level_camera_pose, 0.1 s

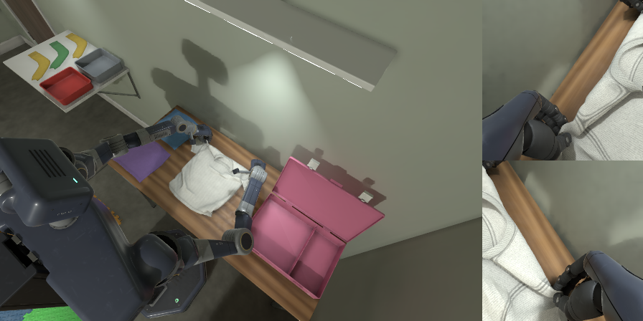R 128 1136 570, 1 100 3, 14 -3 99, 0, tips 16 41 123, 22 54 126, 5 54 125, -13 57 123, -29 58 110. L -136 1136 761, 3 100 2, -90 4 -44, 0, tips 15 -41 123, 20 -55 126, 3 -54 125, -13 -57 123, -29 -58 110. Base. Camera 1161, 5 87 49, 100 -6 0
R532784393501600503514497599000t500500500i500500500m500500500r500500500l500500500 L466784440503600502410504456000t500500500i500500500m500500500r500500500l500500500 B500500500

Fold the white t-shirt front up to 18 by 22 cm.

R532784393501600503514497599035t499479501i499519500m499517500r501515499l501516499 L466784440503600502410504456036t501522501i500481500m501483500r500484500l501484500
